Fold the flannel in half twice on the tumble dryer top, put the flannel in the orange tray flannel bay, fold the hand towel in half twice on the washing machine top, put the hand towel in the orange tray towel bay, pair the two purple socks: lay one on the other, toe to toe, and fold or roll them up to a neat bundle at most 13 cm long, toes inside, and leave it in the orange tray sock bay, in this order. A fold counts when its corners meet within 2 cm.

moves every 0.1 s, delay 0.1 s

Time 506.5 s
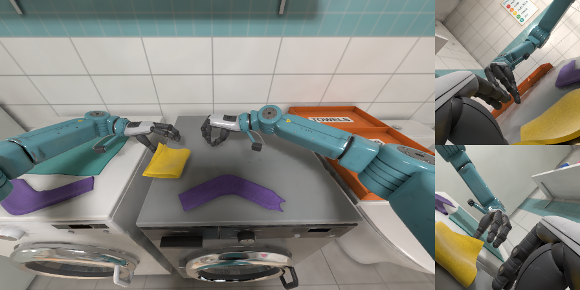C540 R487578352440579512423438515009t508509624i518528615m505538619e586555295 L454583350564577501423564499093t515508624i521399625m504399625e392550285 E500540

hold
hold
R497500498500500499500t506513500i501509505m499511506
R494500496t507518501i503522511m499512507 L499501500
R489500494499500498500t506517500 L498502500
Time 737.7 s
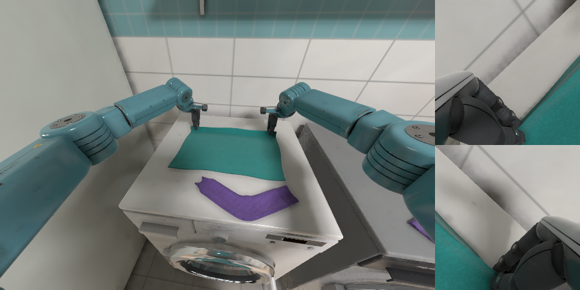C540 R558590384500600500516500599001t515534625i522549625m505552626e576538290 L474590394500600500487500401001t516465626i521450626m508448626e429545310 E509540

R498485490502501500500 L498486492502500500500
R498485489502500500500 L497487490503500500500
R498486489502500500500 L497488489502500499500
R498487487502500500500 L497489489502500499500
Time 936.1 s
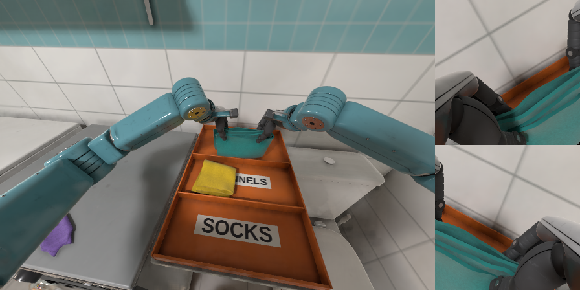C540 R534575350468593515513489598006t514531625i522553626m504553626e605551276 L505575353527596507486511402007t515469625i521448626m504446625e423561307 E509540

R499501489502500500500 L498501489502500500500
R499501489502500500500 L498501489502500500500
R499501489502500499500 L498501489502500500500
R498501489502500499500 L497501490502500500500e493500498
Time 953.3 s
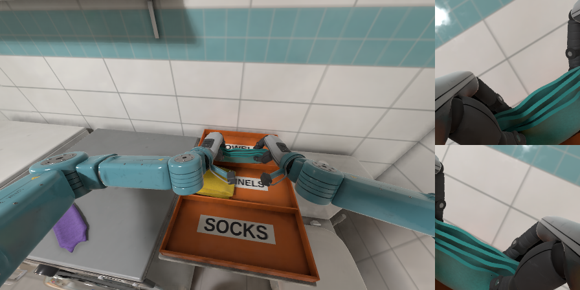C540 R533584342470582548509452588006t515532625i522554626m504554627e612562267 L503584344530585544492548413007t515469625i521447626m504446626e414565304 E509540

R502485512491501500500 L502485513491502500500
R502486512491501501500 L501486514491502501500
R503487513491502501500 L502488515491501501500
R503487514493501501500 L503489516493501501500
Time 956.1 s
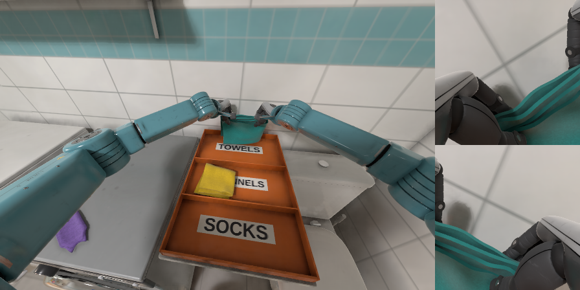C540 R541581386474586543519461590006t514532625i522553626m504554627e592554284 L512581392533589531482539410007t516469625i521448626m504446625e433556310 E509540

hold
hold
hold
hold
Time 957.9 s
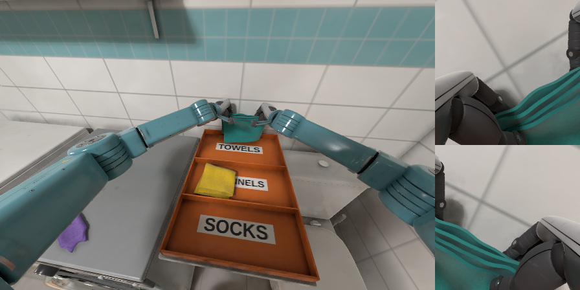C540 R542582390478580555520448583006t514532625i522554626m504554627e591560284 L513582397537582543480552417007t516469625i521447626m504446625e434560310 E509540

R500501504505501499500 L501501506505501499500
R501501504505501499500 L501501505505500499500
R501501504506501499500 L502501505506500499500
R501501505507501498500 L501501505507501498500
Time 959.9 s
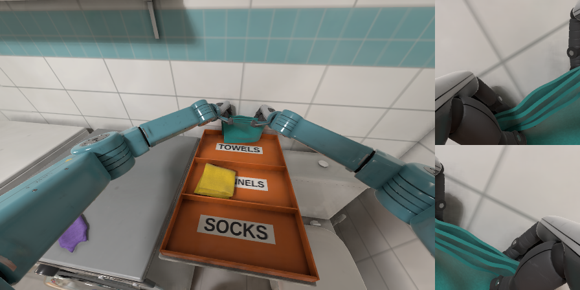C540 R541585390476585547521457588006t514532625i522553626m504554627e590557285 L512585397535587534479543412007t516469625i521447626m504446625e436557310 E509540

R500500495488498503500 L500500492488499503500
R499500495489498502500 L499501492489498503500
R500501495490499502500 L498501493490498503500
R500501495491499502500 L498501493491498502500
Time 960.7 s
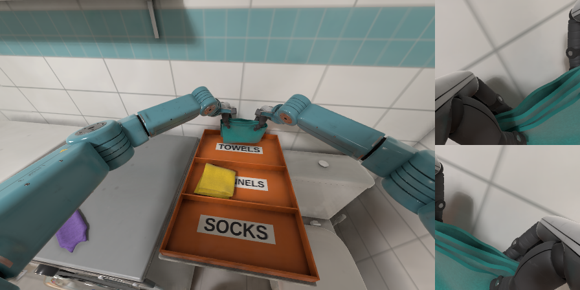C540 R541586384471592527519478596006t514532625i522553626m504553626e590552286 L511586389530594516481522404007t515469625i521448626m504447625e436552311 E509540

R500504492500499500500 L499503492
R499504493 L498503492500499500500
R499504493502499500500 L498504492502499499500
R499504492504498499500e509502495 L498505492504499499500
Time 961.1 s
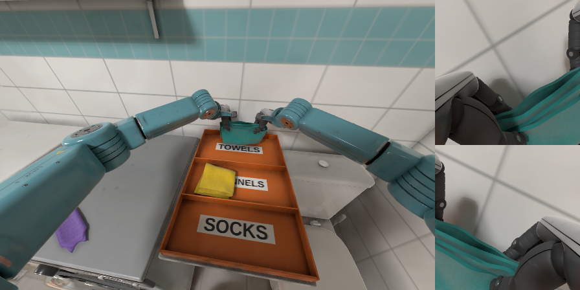C540 R540587381470591528518477596006t514532625i522553626m504553626e593554284 L511587386530594517482523404007t515469625i521448626m504447625e433553311 E509540

R499504492505498499500 L499505492505499500500
R499503493504499500500 L499505492505499500500
R499504494503499500500 L499505492504499499500
R498503495504499499500 L499504494503499499500
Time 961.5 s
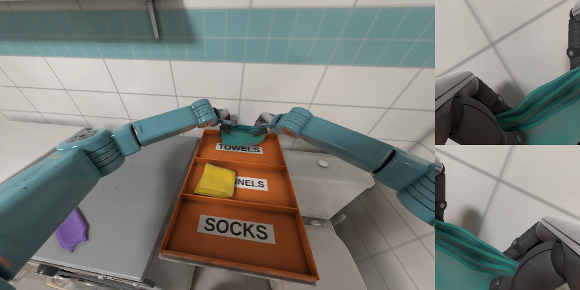C540 R540589378470590533515471594006t514532625i522553626m504553626e596556282 L510589383530592524484530406007t515469625i521448626m504446625e429557310 E509540

R498503496 L499503496503500500500
R499503497502500500500 L499502497502500500500
L500501498
hold
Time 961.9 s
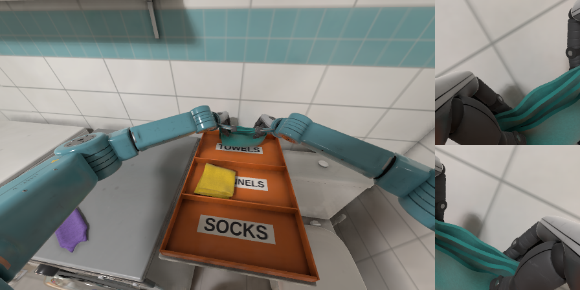C540 R539590377471589536515467593006t514532625i522553626m504553626e597558281 L510590382531591527485533407007t515469625i521448626m504446625e428558309 E509540

hold
hold
R500500499 L500500500501500500500
R499501498501499500500 L500501499e497499500
R499502497502499500500 L499503497502500500500
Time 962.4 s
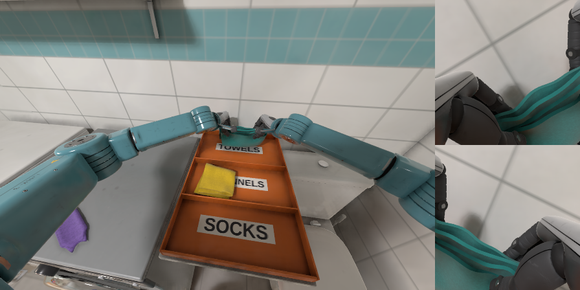C540 R539590376471589536515467593006t514532625i522553626m504553626e598558281 L510590381531591528485533407007t515469625i521448626m504446625e427558309 E509540

R499503497503500499500 L499503496503499499500
R499504496504500499500 L499504495504499499500
R499504496504500499500 L499504495504500499500
R499504496504500500500 L499504495504500500500
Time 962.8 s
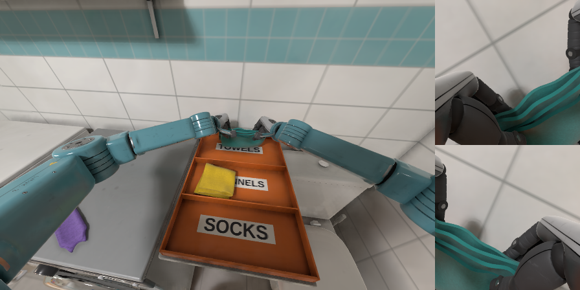C540 R539591375472587541514462591006t515532625i522553626m504553626e599560279 L510592380531589532486538409007t515469625i521447626m504446625e425560308 E509540

R498504496504500500500 L499505495504500500500
R498504495504499499500 L499505495504499499500
R498504495504499499500 L499504494504499499500
R499504496504499500500 L499504495504500500500
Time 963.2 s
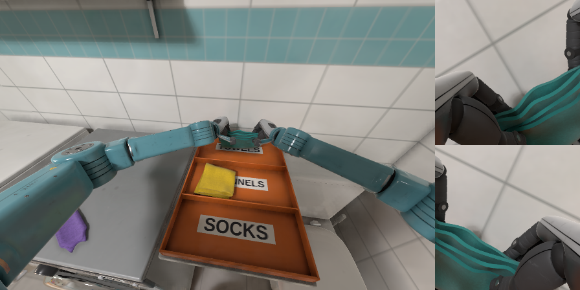C540 R538593373472585545513456589006t515532625i522553626m504554626e600564277 L509593378532587538487544411007t515469625i521447626m504446625e424564307 E509540

R499504496504500500500 L500504495504500500500
R500504496504500499500 L499505495504500499500
R499504496504500499500 L499504495504499499500
R499504496504500500500 L499504495504499499500
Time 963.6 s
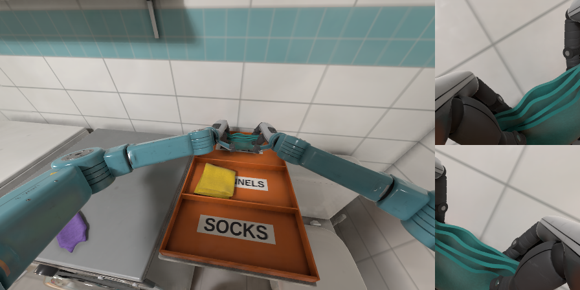C540 R538595372473582550512451586006t515532625i522553626m504554627e601567275 L509595376532584543488549414007t515469625i521447626m504446626e422567306 E509540

R499504496504500500500e502504496 L500504495504500500500
R499504496504499499500 L499504495504500500500
R499503495504499499500 L499504495504500499500
R499505495504499500500 L499505495504499499500
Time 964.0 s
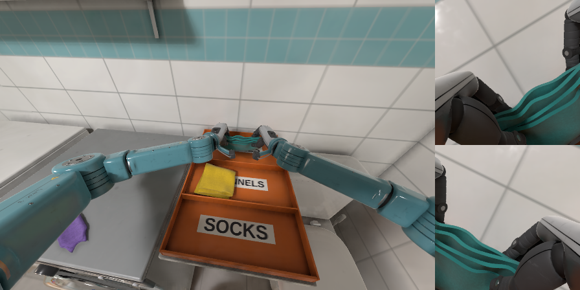C540 R537596370473579555511446584006t515532625i522553626m504554627e601570273 L509597374533581548488554417007t516469625i521447626m504446626e421570304 E509540

R499505495504500500500 L500504495504499500500e498504498
R499504495504500499500 L500504495504500500500
R499504496504500499500 L499503496504500499500
R500504496504499500500 L499504495504500499500
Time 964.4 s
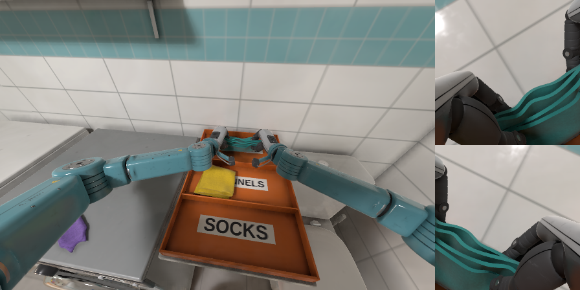C540 R537598368474576559511441580006t515532625i522553626m504554627e602573271 L508598372533578553489559420007t516468625i521447626m504446626e420572303 E509540

R499505495504499500500 L499504495504499500500
R500505495504500499500 L499504495504499500500
R499504495504500499500 L500504495504500499500
R499504496504500500500 L499505495504500499500
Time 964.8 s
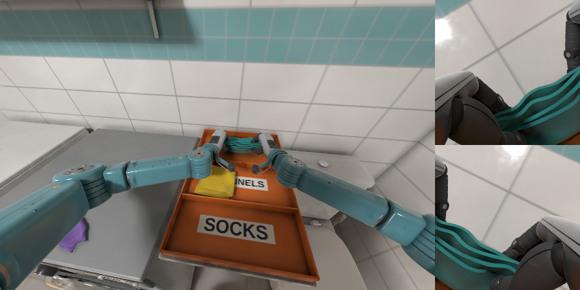C540 R537600366474573563509437577006t515532625i522553626m504554627e602577269 L508600370533575557490563423007t516468625i521447626m504446626e420576301 E509540

R500504496503500500500 L499505496504500500500
R500505496503499500500 L500505496504500500500
R499504496504499499500 L499505496503499499500
R499505495504500499500 L499504495503499499500
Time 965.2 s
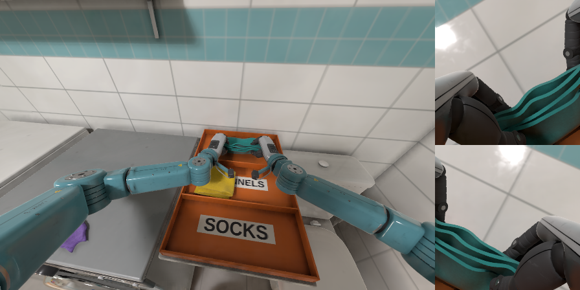C540 R536601365473570567509433574006t515532625i522554626m504554627e602580266 L508602368534572561491567427007t516468625i521447626m504446626e419579299 E509540

R499504495504500500500 L499504495504500500500
R499504496503500500500 L499505495504500500500
R499504497503500500500 L499505496503500500500
R499504498503500500500 L500504497503500500500
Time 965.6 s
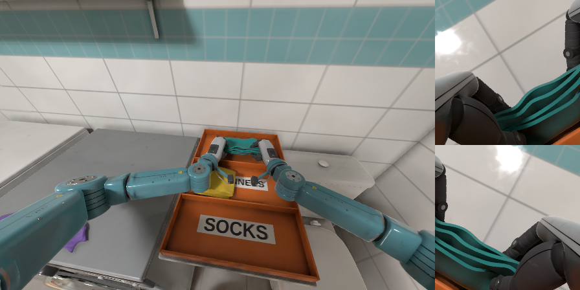C540 R536603363474567570508429570006t515533625i522554626m504554627e601584264 L507603366534568565491571430007t516468625i521446626m504446626e419581297 E509540

R500502499
L500501499
hold
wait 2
L500499502t501483495i499511496m500505498
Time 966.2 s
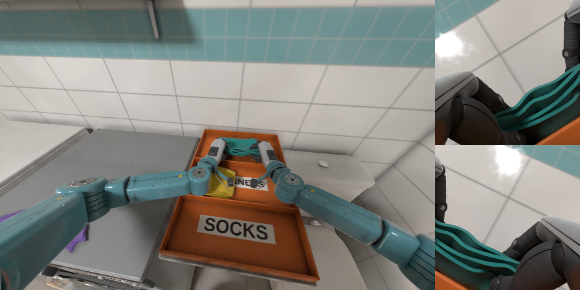C540 R536603363474565571508428569006t515533625i522554626m504554627e601585263 L507604366534567566491572431007t516468625i521446626m504446626e419582297 E509540

L500497503t500496498i500498499m500494499
L500496504t500509499i500484500m500484499
L500497503t499514500i500481500m501480500
L500497503t500516500i499480498m501483499
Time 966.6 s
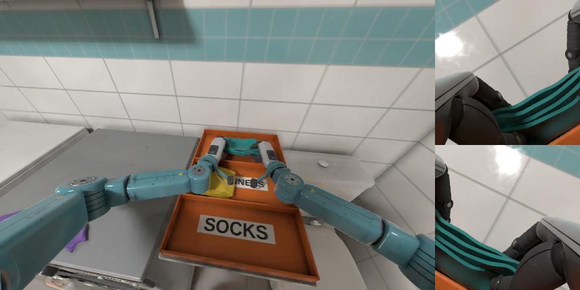C540 R536603363474566571508428569006t515533625i522554626m504554627e601585263 L507603367534567566491572431026t515474624i521434626m504432625e419581297 E509540

L500497503t500510500i500489499m500491500
L500498503t500503500
L500499501i500499500
Li500501500m500501500
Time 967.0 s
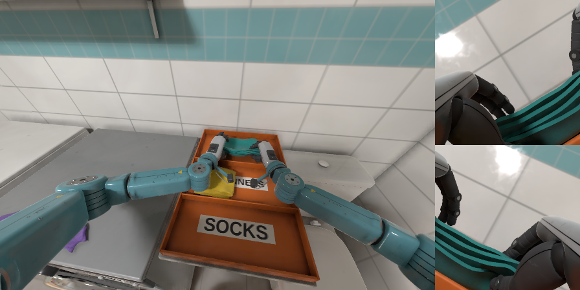C540 R536603363474566571508428569006t515533625i522554626m504554627e601585263 L507602368534567566491572431045t515483624i521423625m504423625e419581298 E509540

hold
hold
L499500500
L498500500
L496500500
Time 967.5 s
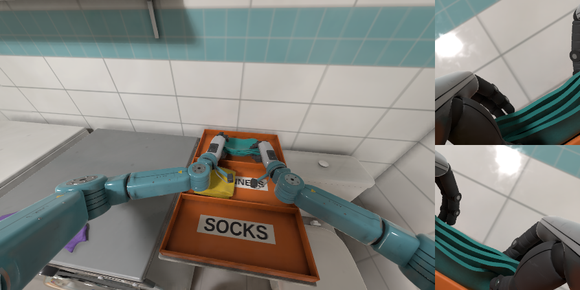C540 R536603363474566571508428569006t515533625i522554626m504554627e601585263 L507602368534567566491572431044t515483625i521424625m504424625e419581298 E509540

L494500500e495496500
L493500501
L493500501
L492501500
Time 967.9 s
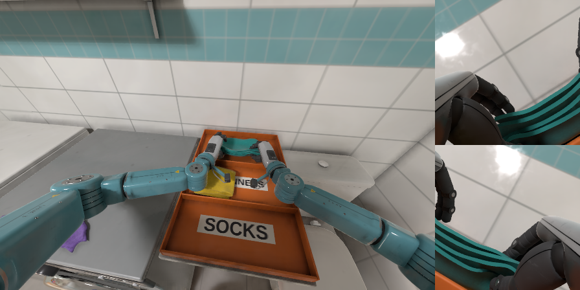C540 R536604363474566571508428569006t515533625i522554626m504554627e601585263 L504602369534567566491572431044t515483625i521424625m504424625e416580298 E509540

L492500500
L492499501
L493499501
L492500501
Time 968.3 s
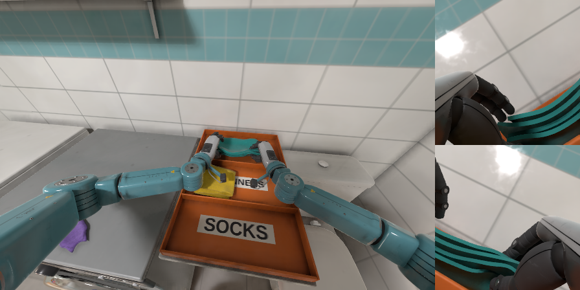C540 R536604363474566571508428569006t515533625i522554626m504554627e601585263 L501602369534567566491572431044t515483625i521424625m504424625e413579297 E509540

L492500501
L492499501
L493499501
L493500501
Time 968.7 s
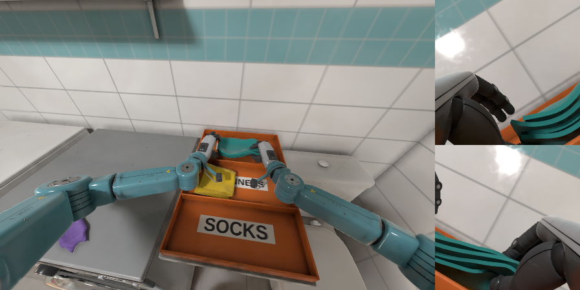C540 R536604363474566571508428569006t515533625i522554626m504554627e601585263 L498602369534567566491572431044t515483625i521424625m504424625e411579296 E509540

L492500502
L492500502
L493499502e495495501
L494497501498500500500
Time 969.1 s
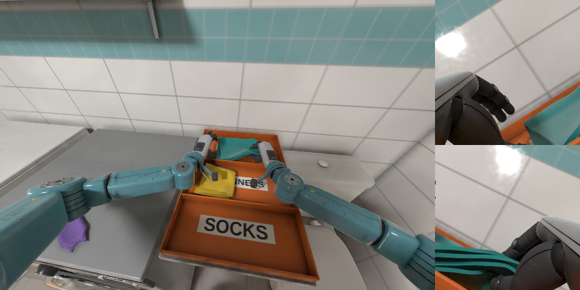C540 R536604363474566571508428569006t515533625i522554626m504554627e601585263 L494602370534567566491572431044t515483625i521424625m504424625e408578295 E509540

L493495501496500500500
L493495500495501500500
L495494500496502500500
L496493500496501501500
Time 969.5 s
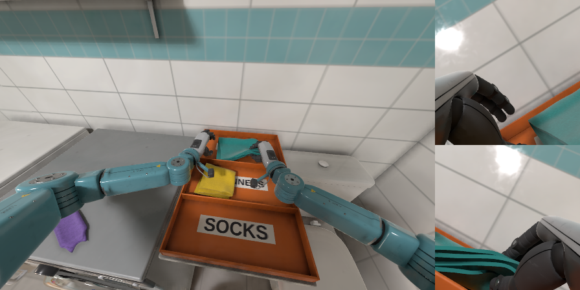C540 R536604363474565571508428569006t515533625i522554626m504554627e601585263 L492600370535571561490568427044t515483625i521424625m504424625e405574296 E509540

L497493499496501501500
L498492499497501500500
L497493500497501500500
L498493500497500500500
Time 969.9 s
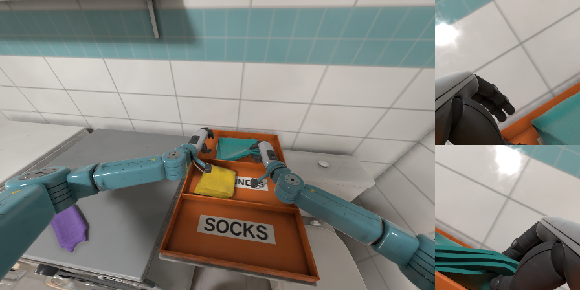C540 R536604363474566571508428569006t515533625i522554626m504554627e601585263 L491597369535574557489564424044t515483625i521424625m504424625e403571296 E509540

L499493499497500500500
L499495499
L499497500
L500498500
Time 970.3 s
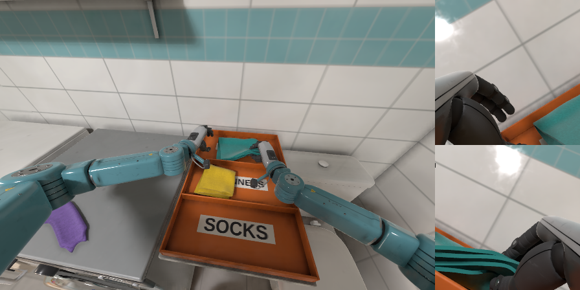C540 R536604363474566571508428569006t515533625i522554626m504554627e601585263 L490595369535576555489562422044t515483625i521424625m504424625e402569297 E509540

hold
hold
L500500500499501500500
hold
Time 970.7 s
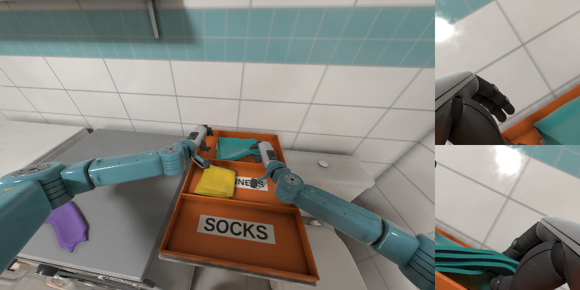C540 R536604363474566571508428569006t515533625i522554626m504554627e601585263 L490594369535576555488562422044t515483625i521424625m504424625e402569297 E509540

hold
R500499501t502520494
R500498502t501512497i499496498m500499498
R500497503t500496499i500512500m500512499
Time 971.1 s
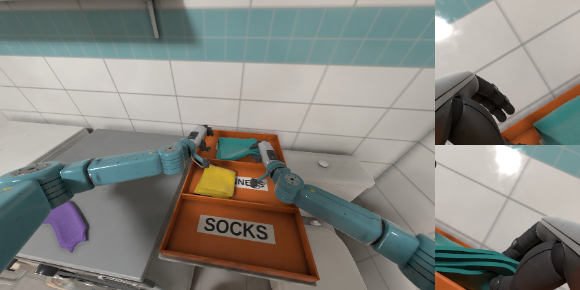C540 R536603363474566571508428569007t515533625i522554626m504555627e601584264 L490594369535576554488561422044t515483625i521424625m504424625e402568297 E509540

R500497503t500485500i500520500m500520499
R500496503t500483500i499518499m500517499
R500497503t500485499i499516499m500514499
R500498502t500494499i500507499
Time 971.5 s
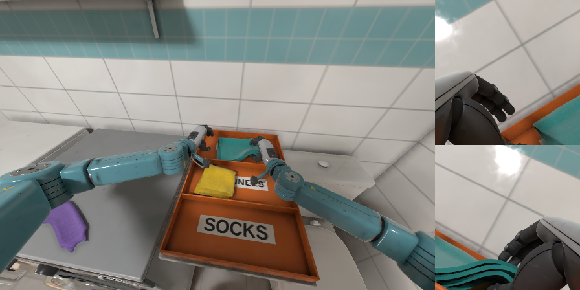C540 R536602365474566571508428569042t515518625i521575625m504574626e601584264 L490594369535576554488561422044t515483625i521424625m504424625e402568297 E509540

Rm500503500
R500499500
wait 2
R502500500t500501500
R503501499
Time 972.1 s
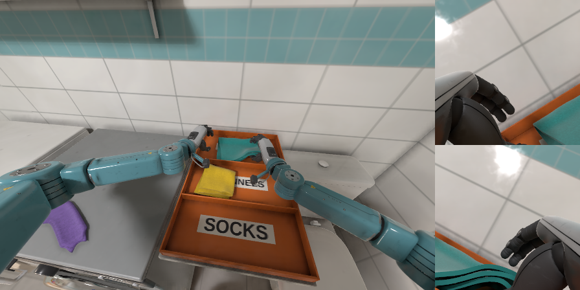C540 R536602365474565571508428569047t515516624i521578625m504577626e601583264 L490594369535576554488561422044t515483625i521424625m504424625e402568297 E509540

R505500499
R506499499
R508499499
R509500499
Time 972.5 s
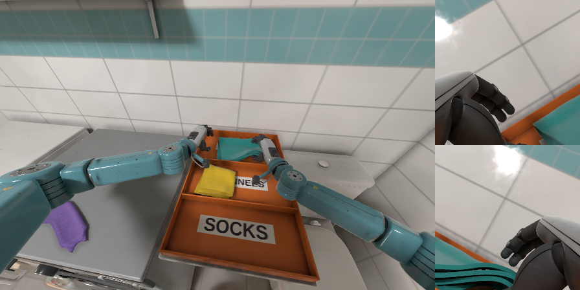C540 R538601364474565571508428569046t515516624i521578625m504577626e602583263 L490594369535576554488561422044t515483625i521424625m504424625e402568297 E509540

R510500499e508495497
R509500498
R509499498
R509500498
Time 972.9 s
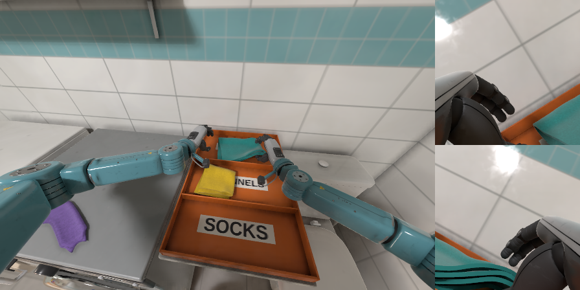C540 R542601364474565571508428569046t515516624i521578625m504577626e605581262 L490594369535576554488561422044t515483625i521424625m504424625e402568297 E509540

R509500499
R509499499
R510499499
R509500498
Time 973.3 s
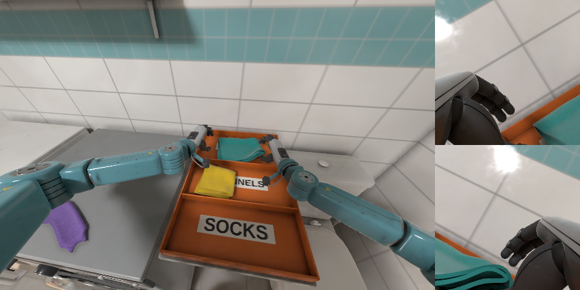C540 R546601363474565571508428569046t515516624i521578625m504577626e608581260 L490594369535576554488561422044t515483625i521424625m504424625e402568297 E509540

R508500499
R509500499
R510500499
R509499498
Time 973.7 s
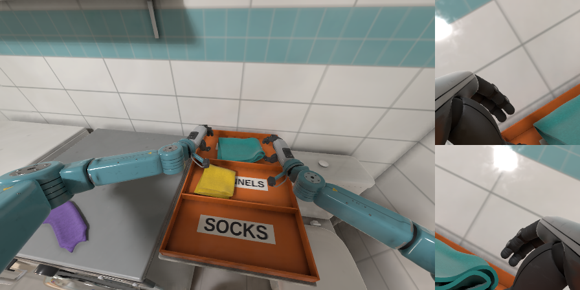C540 R550601363474565571508428569046t515516624i521578625m504577626e610580258 L490594369535576554488561422044t515483625i521424625m504424625e402568297 E509540

R508498498498499500500
R508496498497499500500
R507494498496499500500
R505492498495499500500
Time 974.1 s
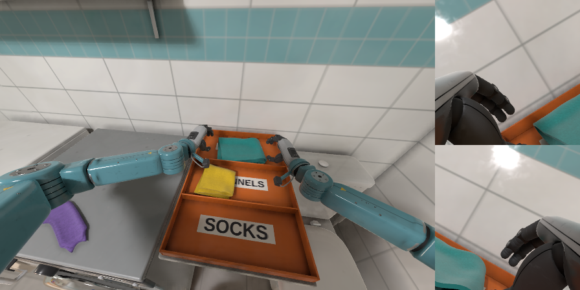C540 R554600362473567569508430571046t515516624i521578625m504577626e613577257 L490594369535576554488561422044t515483625i521424625m504424625e402568297 E509540

R504492497496499500500
R503492497496499500500
R502492498496499500500
R502491499497499501500
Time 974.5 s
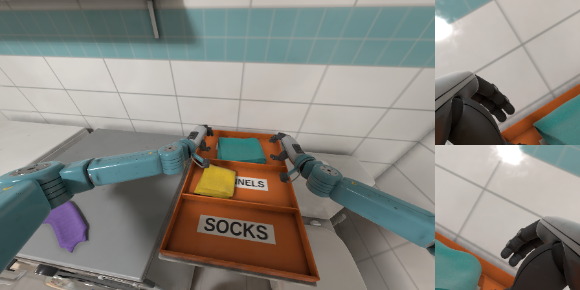C540 R555597360472572564507435576046t515516624i521578625m504577626e616571257 L490594369535576554488561422044t515483625i521424625m504424625e402568297 E509540

R502491499497499501500
R501492498
R500495499498500500500e503490502
R500497499
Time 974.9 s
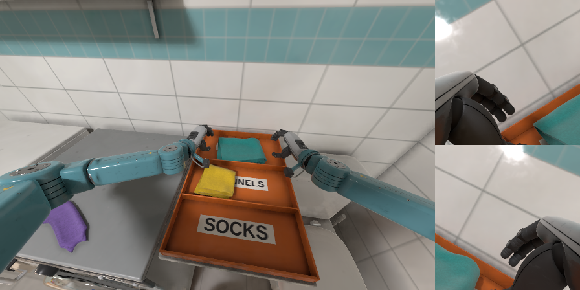C540 R556593360471574561506438578046t515516624i521578625m504577626e617567258 L490594369535576554488561422044t515483625i521424625m504424625e402568297 E509540

hold
hold
hold
R499498501498499499500 L499500501499501501500
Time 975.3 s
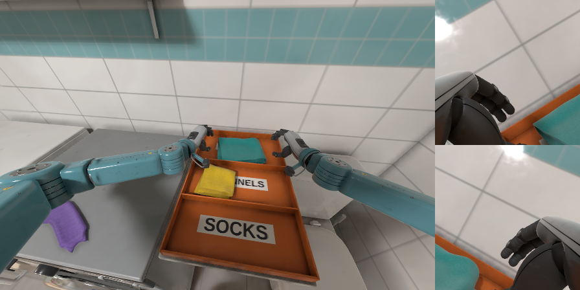C540 R556593360471574561507438579046t515516624i521578625m504577626e617566258 L490594369535576554488561422044t515483625i521424625m504424625e402568297 E509540

R497497501497497499500 L499499503497504501500
R496496501495495499500 L498498505494507502500
R495495500493494498500 L497497506492509502500
R493493501491493498500 L497497506490511502500
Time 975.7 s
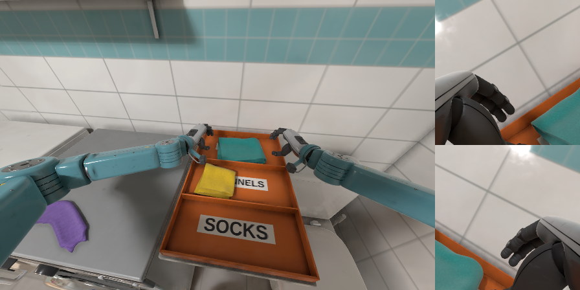C540 R554591360469579553500444583046t515516624i521578625m504577626e618560260 L490594370538581545480555419044t515483625i521424625m504424625e400563298 E509540

R491493501490493497500 L496498508489513503500
R489493501489492497500 L497498508489514503500e499462508
R490495500490492498500 L497498507489513502500
R492496500492493498500 L499499505490511502500
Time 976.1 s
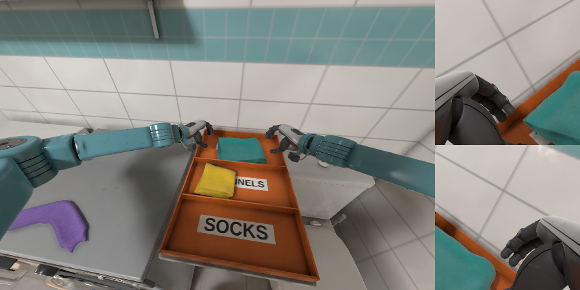C540 R550589359467587537489457590046t515516624i521578625m504577626e617548266 L489594373541588524462541417044t515483625i521424625m504424625e400549301 E509540

R494498500493495498500 L499499504492508501500
R494498501494496499500 L499501503493507501500
R494499501495496499500 L498500504494506502500
R494500500495495498500 L496498507495505503500e516474506
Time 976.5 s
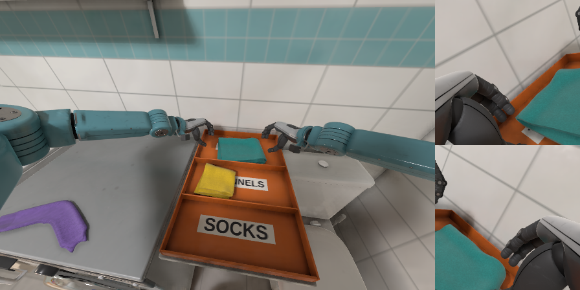C540 R547589359467590527482465592046t515516624i521578625m504577626e614541269 L488594374541591510452531418044t515483625i521424625m504424625e405535304 E509540

R493500500495494497500 L498498507496505503500e511489504
R493500501495494496500e489478509 L500500505496506502500
R492500501495493495500 L501500504495507503500
R490499501494491494500 L499502505493508504500
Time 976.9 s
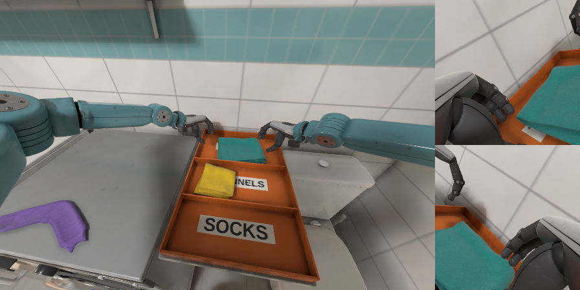C540 R544589359470594518471473592046t515516624i521578625m504577626e610533273 L487593376537593501444524421044t515483625i521424625m504424625e408536305 E509540

R486500501492489493500 L500504506492510505500
R483500501491487492500 L500505508492511506500
R481501500490487492500 L500505508492512506500
R482501499491488493500 L500505507492511505500
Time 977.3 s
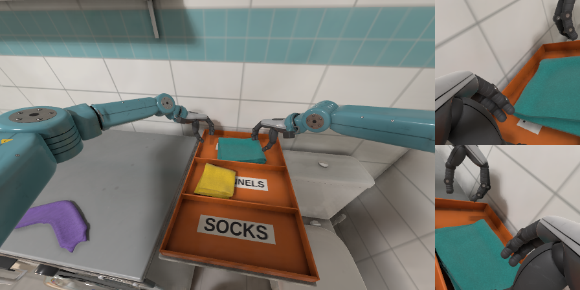C540 R538589359479598501453489588046t515516624i521578625m504577626e601531280 L487595379529595485430510429044t515483625i521424625m504424625e419543309 E509540

R485500500493489494500 L499505506493509505500
R489501500495492496500 L499504505495506504500
R492501500496495497500 L500503503497504503500
hold
